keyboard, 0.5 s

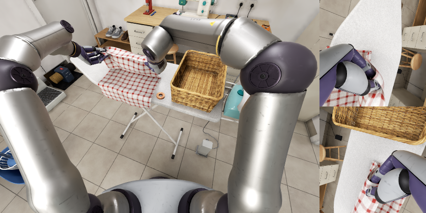R -47 356 559, -53 33 78, 58 81 5, 0, tips 16 45 137, 23 55 138, 6 54 139, -12 53 134. L -308 384 670, 72 20 66, 43 -88 -21, 0, tips 16 -45 137, 23 -56 139, 6 -53 138, -12 -52 134. Camera 1436, 0 79 61, 100 0 0

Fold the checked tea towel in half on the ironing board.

R> a14 f31 s42 i2 q8 l7 L> a14 f23 s37 i5 e10 j9
